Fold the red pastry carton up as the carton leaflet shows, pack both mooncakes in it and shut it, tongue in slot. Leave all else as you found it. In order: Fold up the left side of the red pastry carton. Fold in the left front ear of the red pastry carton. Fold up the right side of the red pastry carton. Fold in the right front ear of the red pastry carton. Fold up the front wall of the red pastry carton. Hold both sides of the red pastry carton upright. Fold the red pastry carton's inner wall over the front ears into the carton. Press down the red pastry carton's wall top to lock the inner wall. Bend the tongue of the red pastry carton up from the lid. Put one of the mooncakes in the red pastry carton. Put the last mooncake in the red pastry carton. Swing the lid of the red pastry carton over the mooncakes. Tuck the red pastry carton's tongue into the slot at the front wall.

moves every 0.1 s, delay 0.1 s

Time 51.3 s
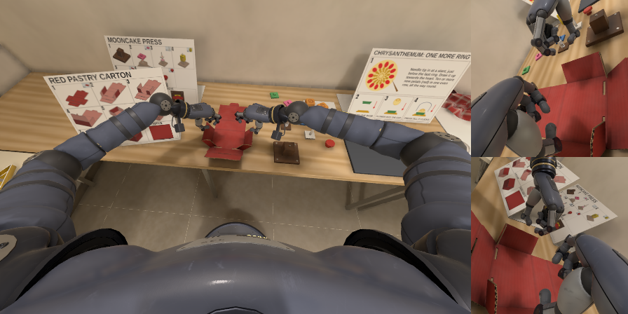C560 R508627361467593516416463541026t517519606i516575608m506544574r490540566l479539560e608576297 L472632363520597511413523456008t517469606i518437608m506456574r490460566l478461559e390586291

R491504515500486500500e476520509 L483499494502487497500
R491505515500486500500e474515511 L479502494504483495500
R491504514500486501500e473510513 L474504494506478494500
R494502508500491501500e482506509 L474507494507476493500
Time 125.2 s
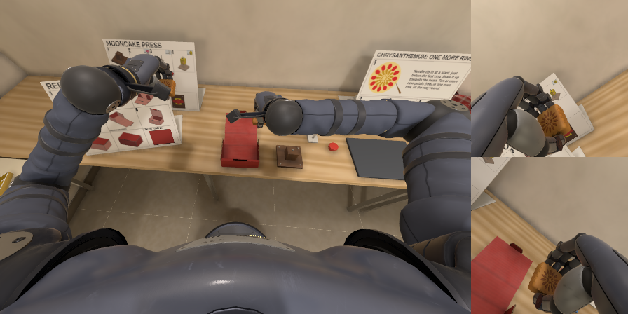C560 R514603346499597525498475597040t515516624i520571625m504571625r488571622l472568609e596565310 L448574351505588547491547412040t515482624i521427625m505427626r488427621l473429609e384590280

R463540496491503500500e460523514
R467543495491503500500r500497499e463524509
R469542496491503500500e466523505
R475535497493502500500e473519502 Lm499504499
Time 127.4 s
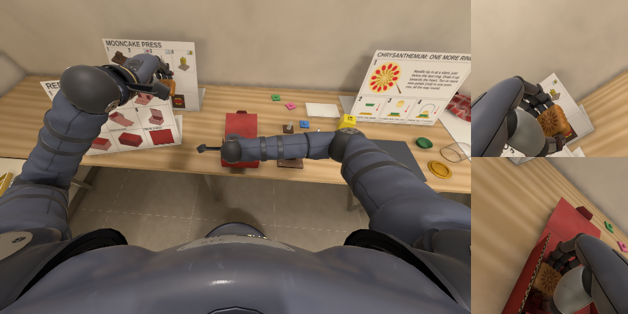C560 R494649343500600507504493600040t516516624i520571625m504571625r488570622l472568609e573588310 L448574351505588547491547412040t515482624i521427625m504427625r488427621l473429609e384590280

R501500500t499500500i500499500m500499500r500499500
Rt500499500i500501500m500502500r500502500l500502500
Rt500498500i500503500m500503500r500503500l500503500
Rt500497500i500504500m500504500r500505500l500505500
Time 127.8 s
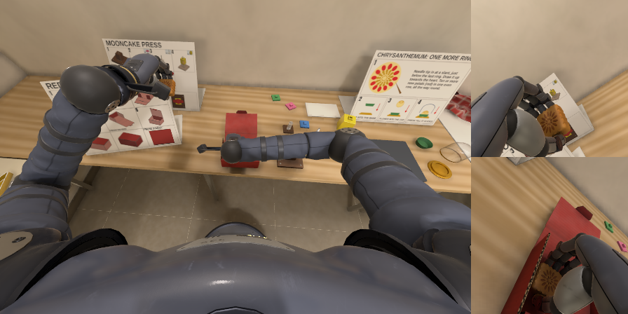C560 R494649343500600507504493600043t515514624i520572625m504572625r488571622l472568609e573588310 L448574351505588547491547412040t515482624i521427625m504427625r488427621l473429609e384590280

Rt500493500i500509500m500510500r500512500l500512500
Rt500496500i500508500m500509500l501513500
Ri500506500m500507500
Rt500501500i500503500
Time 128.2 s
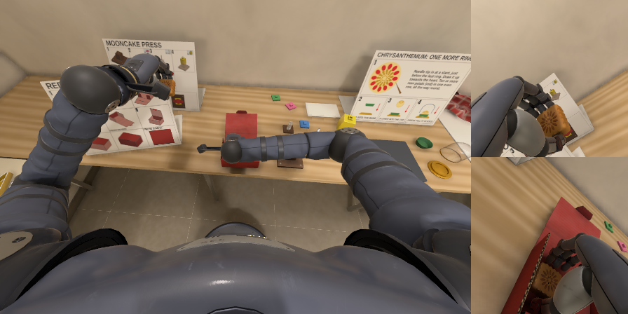C560 R494649343500600507504493600058t515509624i521581625m504582625r487583622l473583609e573588310 L448574351505588547491547412040t515482624i521427625m504427625r488427621l473429609e384590280

Rl500503500
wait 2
R500493500
R500482500
R500469500e502485507
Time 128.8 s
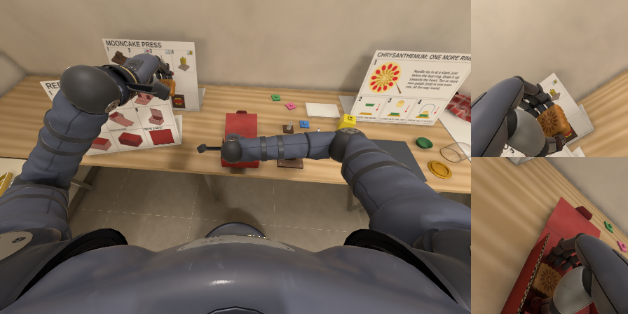C560 R494648343500600507504493600058t515510624i521583625m504583625r487584622l473586609e573588310 L448574351505588547491547412040t515482624i521427625m504427625r488427621l473429609e384590280

R499457500e501479510
R511454500502499500500e513478507 L512507499498500500500
R532459500505498500500e534478498 L533521497495500500500
R550465502507498500500e550478490 L550529496494500501500
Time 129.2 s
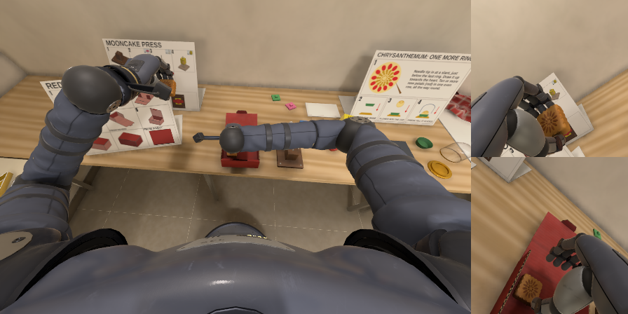C560 R496631343500600508504492600058t515510624i521583625m504583625r488584622l473586609e576580314 L450575351505589546491546412040t515482624i521427625m504427625r488427621l473429609e386591282

R556468504507498500500e555477483 L556531494493500502500
R555470506506498500500e555477477 L554532494493500502500
R553471509505498499500e553476472 L551532494493500501500
R554474511505498499500e551477466 L550533494492500500500
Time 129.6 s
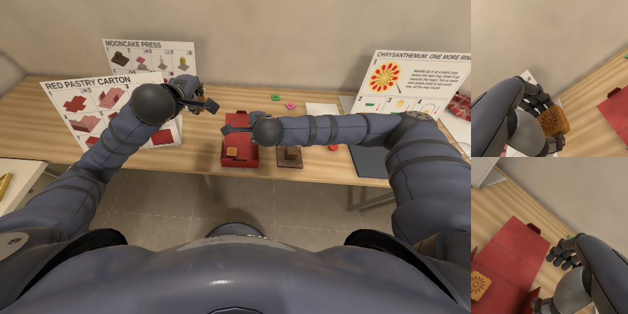C560 R517617346499598519501481598058t515510624i521583625m504583625r488584622l473586609e598570307 L472589349503593536491537407040t515482624i521427625m504427625r488427621l473429609e403599292

R556474513505498500500e549478459 L550534494492500500500
R550478512504499500500e540481461 L549537494492499501500
R538484508503499500500 L546540494492499501500
R523490505503499500500 L541544494491498501500
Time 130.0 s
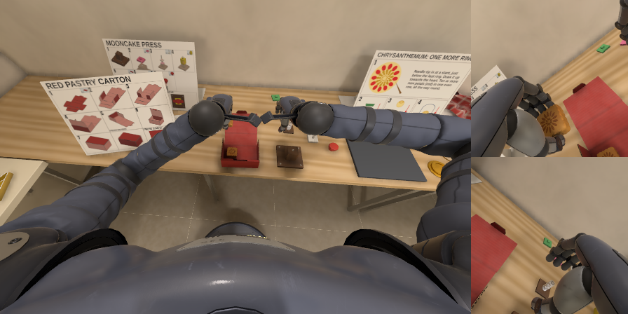C560 R541606351500597525498475597058t515510624i521583625m504583625r488584622l473586609e619561291 L494604346502597525491525404040t515482624i521427625m504427625r488427621l473429609e422606296

R509496502 L537547494490497500500
R501499501 L532543494491498500500
L524534495493498500500e520508495
L514521497495499500500
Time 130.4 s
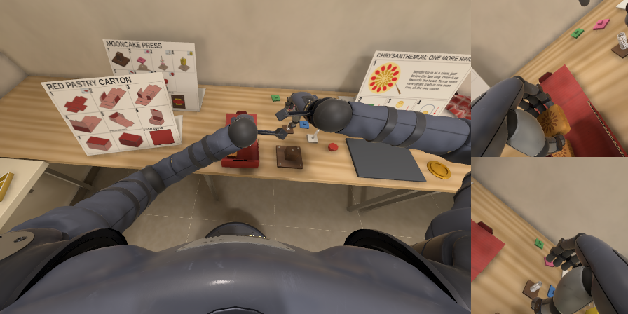C560 R547604353499596528497472596058t515510624i521583625m504583625r488584622l473586609e623560285 L512626343500600510495510401040t515482624i521427625m504427625r488427621l473429609e439612292

L506509498
hold
L499499500
hold
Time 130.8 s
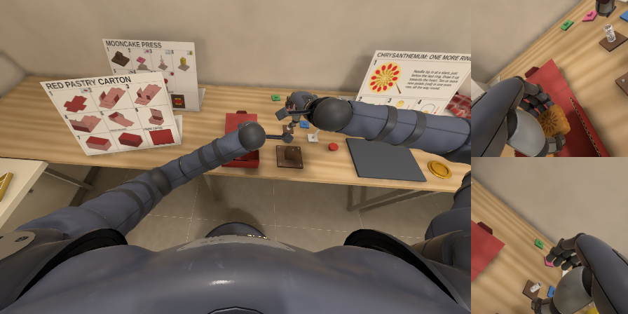C560 R547603353499596528498472596058t515510624i521583625m504583625r488584622l473586609e623560285 L514630342500600507495507400040t515482624i521427625m504427625r488427621l473429609e441612292

hold
L498519500
L496538500500499500500
L496542500
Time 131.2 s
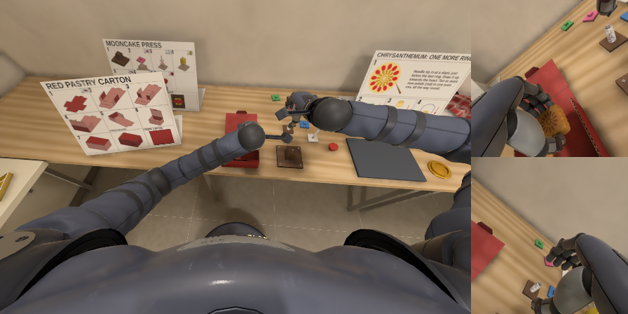C560 R547603353499596528498472596058t515510624i521583625m504583625r488584622l473586609e623560285 L514632343500600507495507400040t515482624i521427625m504427625r488427621l473429609e440613291

L498534500
L500524500e495504494
L500515500
L500506500
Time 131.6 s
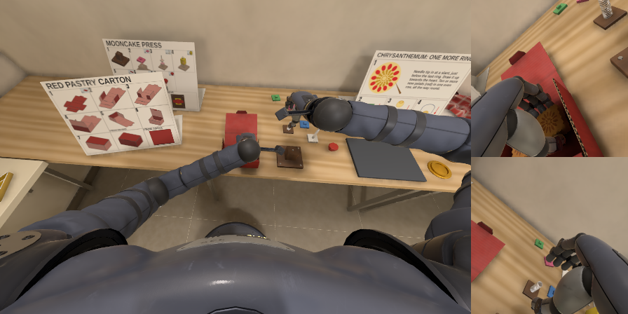C560 R547603353499596528498472596058t515510624i521583625m504583625r488584622l473586609e623560285 L513648343500600507496507400040t515482624i521427625m504427625r488427621l473429609e437617286

L500502499
hold
hold
Rt500505500i500495500m500496500r500496500l500495500 Lt500489498i500505499m501503499
Rm500495500r500495500 Lt500496500i500502500m500501500r500501500
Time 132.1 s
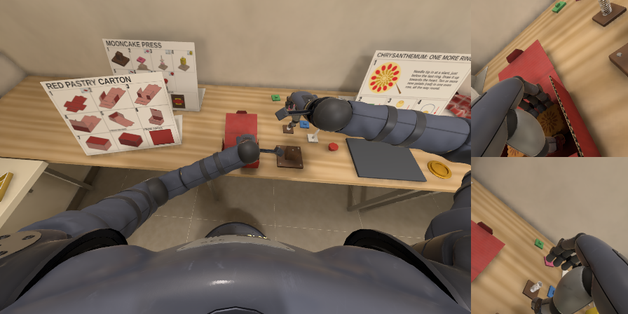C560 R547603353499596528498472596058t515510624i521583625m504583625r488584622l473586609e623560285 L513649343500600507496507400040t515481624i521427625m504427625r488427621l473429609e437617286

Rt500505500r500495500 Lt500501500i500499500m500499500r500499500l500499500
Rt500503500m500499500 Lt500502500i500498500m500498500r500498500l500497500
Rt500508499i500496500m500499500 Lt500503500i500497500m500497500r500496500l500496500
Rt500502500i500499500 Lt500504500i500496500m500496500r500495500l500495500
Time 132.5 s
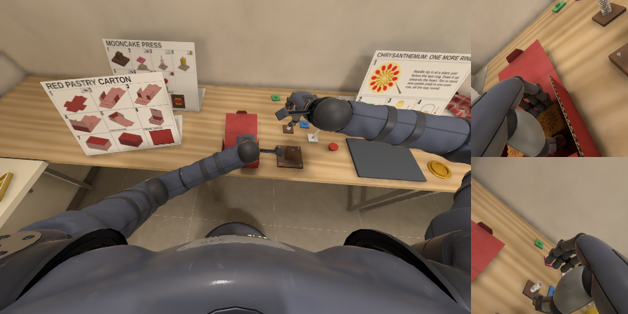C560 R547603353499596528498472596048t515516625i521578625m504579625r488578622l473581609e623560285 L513649343500600507496507400044t515483624i521424625m504425626r488425621l473428609e437617286

Rt500499500 Lt500508500i500493500m500492500r500492500l500488500
Lt500508500
Lt500507500l500492500
Lm500499500
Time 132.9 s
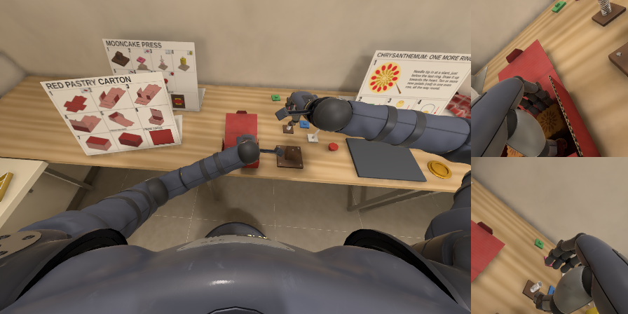C560 R547603353499596528498472596046t515517624i521577625m504578625r488578622l473581609e623560285 L513649343500600507496507400056t515489624i521418625m504418626r488418621l473417609e437617286

hold
Lt501502500
L500498500
L500488500t501500500
L500475500t500498500
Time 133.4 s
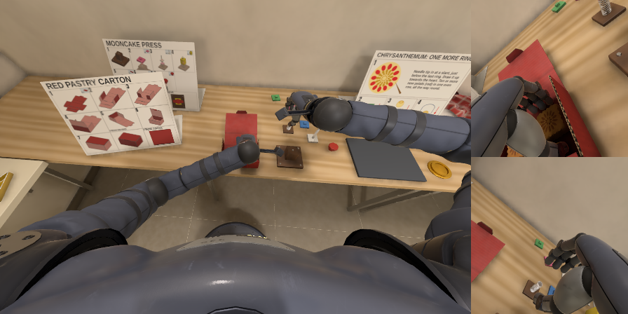C560 R547603353499596528498472596046t515516624i521577625m504578625r488578622l473581609e623560285 L513648342500600507496507400061t515493625i521417625m504417626r488417621l472414610e437617286

L500461500t500497500
L497454499501501500500e501489515
L483462491504507499500
R497501502499500500500 L468474484508512499500
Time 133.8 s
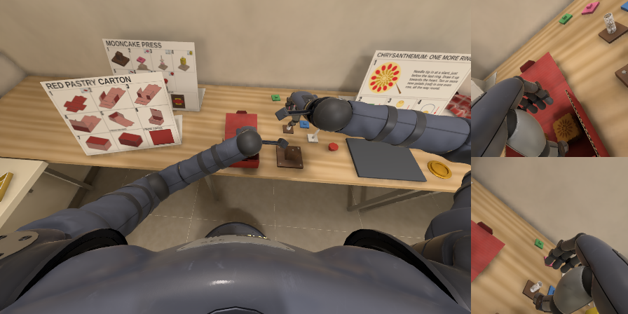C560 R547603353499596528498472596046t515516624i521577625m504578625r488578622l473581609e623560285 L513634342501600507495507400059t516490625i521417625m504417626r488417621l472414610e438614290

R481505516496501500500 L459484478510515498500
R464510531493503500500e464504544 L457490475510516497500
R456514539491503500500e453503549 L456499474510515497500e427489466
R456515539490503500500 L455505472510515496500e423480457
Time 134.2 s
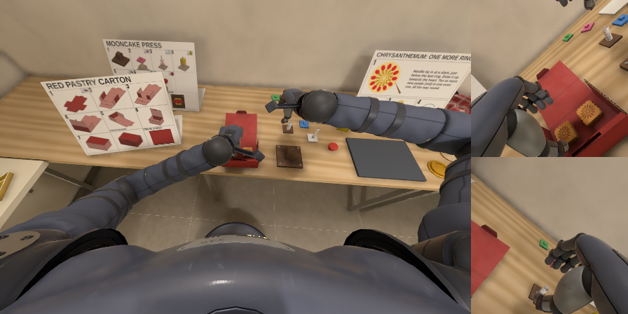C560 R539606360499597522500478597046t515516624i521577625m504578625r488578622l473581609e615561296 L497625334506598521476522405058t516490625i521417625m504417626r488417621l473414610e414613284

R458516537491502500500 L456508468510515496500e423470448
R459518535491502500500 L458509466509515496500
R460523534490502500500 L467508472508512496500
R460527534490501500500 L476507481505509497500
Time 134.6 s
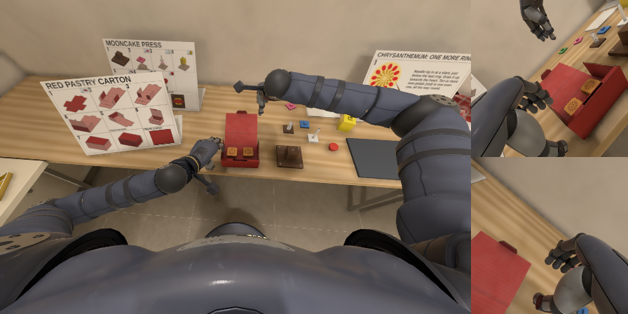C560 R518614377500600505503495600046t515516624i521577625m504578625r488578622l473581609e587564315 L477628320519592534455539419058t516490625i521417625m504417626r488417621l473414610e378597258

R461530533490500501500 L488504491502505499500
R464531531491500501500
R471527524493500501500
R478519517495500500500 L500500500
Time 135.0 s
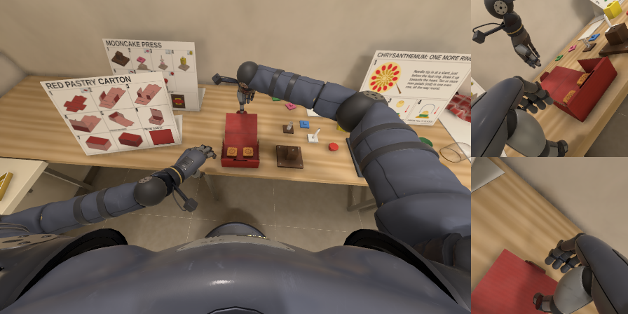C560 R502627389500599489504511599046t515516624i521577625m504578625r488578622l473581609e562569319 L473629316522591536451542423058t516490625i521417625m504417626r488417621l473414610e374592253

R489510509
R497503502500500500500
hold
hold
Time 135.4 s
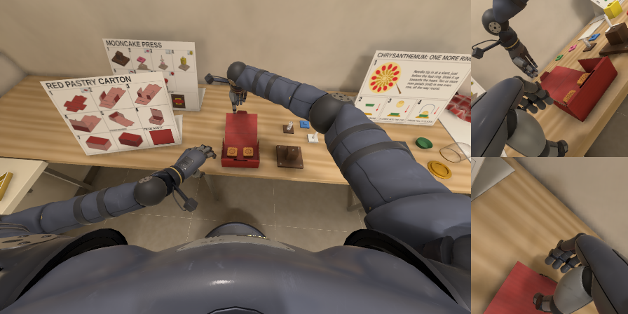C560 R497630392500599486504514599046t515516624i521577625m504578625r488578622l473581609e556569320 L473629316522591536452542423058t516490625i521417625m504417626r488417621l473414610e374592253

hold
hold
R499500501
hold
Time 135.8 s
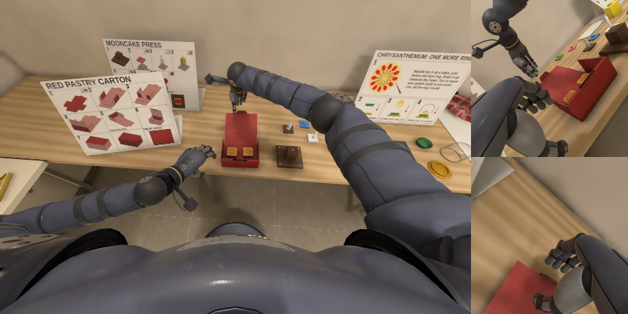C560 R497631392500599486504514599046t515516624i521577625m504578625r488578622l473581609e556569320 L473629316522591535452542423058t516490625i521417625m504417626r488417621l473414610e374592253

hold
R500500500
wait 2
Lt504497500i500496500m500499500
Lt530481499i501481497m500489501r500495501
Lt551458486i503463489m500466499r499483500l497492497
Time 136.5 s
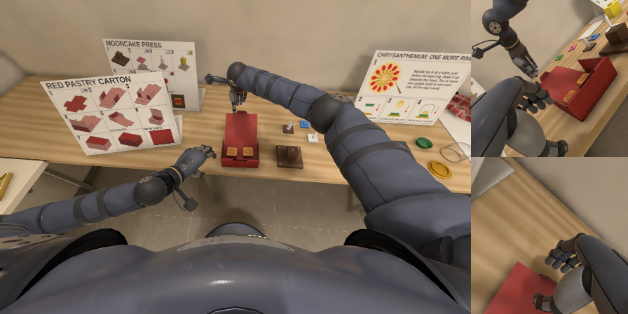C560 R497631393500599486504514599046t515516624i521577625m504578625r488578622l473581609e555569320 L473629316522591536452542423058t516490625i521416625m504416626r488417621l473414610e374592253

Lt549438468i505454480m500447488r497464494l493481491
Lt518430455i504464479m501447478r495450480l490473484
Lt489444462i502481486m501465479r496459478l491476483
Lt485470479i501491492m501486489r498478484l494482484
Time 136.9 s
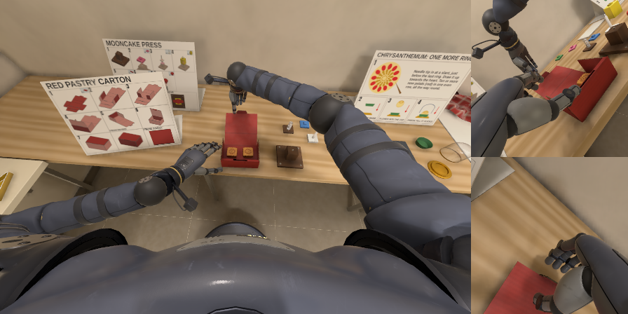C560 R497631393500599486504514599046t515516624i521577625m504578625r488578622l473581609e555569320 L473629316522591535452542423042t573417588i526365605m504356611r484370611l464391598e374592253

Lt491489492i501497497m500499498l498491491
Lt497503506i502506506m500524516r500509507l499497497
Lt492512514i502516514m500579517r503555521l502518513
Lt484518517i502521516m501605478r506597496l510563514
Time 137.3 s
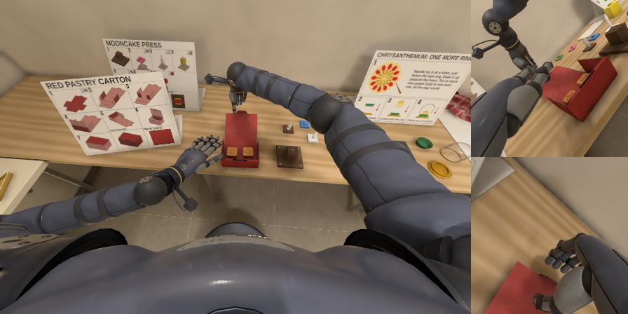C560 R497631393500599486504514599046t515516624i521577625m504578625r488578622l473581609e555569320 L473629316522591536452542423026t559399576i527361602m504355610r483359602l461378586e374592253

Lt476519512i501522513m501580443r507589454l517582480
Lt482510505m501532444r501548442l514559456
Lt490505502i500508504m500503474r500508463l509522458
Lt498503501i500503502m500499493r501499487l503501483
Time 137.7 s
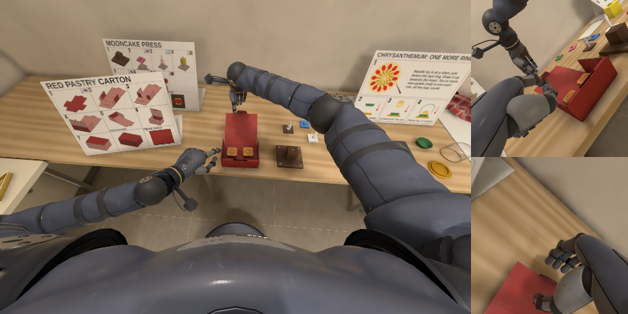C560 R497631393500599486504514599046t515516624i521577625m504578625r488578622l473581609e555569320 L473629316522591535452542423000t535419594i529387620m505461571r489463573l476462575e374592253

Lr500498497l501500496
R501509500 L504508500r501500498l501500498
R502526501498500500500 L510522499t500501500m500500499r500500498l500500498
R502534502 L512529498
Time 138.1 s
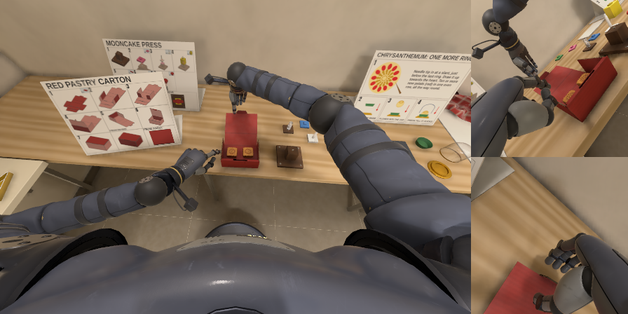C560 R497632393500599486504514599046t515516624i521577625m504578625r488578622l473581609e555570320 L474631316522591535452542423000t533421595i529390621m505460565r490461561l478463557e374593253

R501528501498500500500e489509497 L509528499l500500498
R500516495 L505522499t499500500l500499499
R500508488 L501516499
R501492482 L500511499
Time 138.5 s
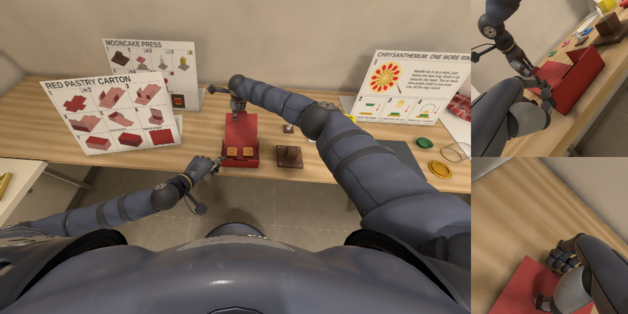C560 R498643392500599483504517598046t515516624i521577625m504578625r488578622l473581609e551574318 L477642315522591535452542423000t533422595i529390622m505460564r490462559l478463555e379600251

R500469479 L500509500500500500500
R500456478498500501500 L500508500
R498458476496500501500l500498500
R498463473494500500500i501499500e515481503 Li501506502
